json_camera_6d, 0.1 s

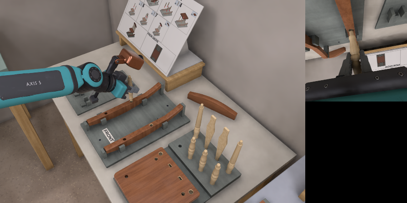R -72 -51 1003, 60 10 79, -62 -57 54, 19. Base. Camera 1514, 0 -68 -73
{"arm": {"position": [-0.072, -0.051, 1.003], "rotation": [-0.506, 0.814, 0.286, -0.617, -0.573, 0.539], "gripper": 0.019}, "base": [0.000, 0.000, 0.000]}

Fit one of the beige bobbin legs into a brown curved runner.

{"arm": {"position": [-0.072, -0.046, 1.008], "rotation": [-0.497, 0.820, 0.283, -0.624, -0.564, 0.541], "gripper": 0.000}, "base": [0.000, 0.000, 0.000]}
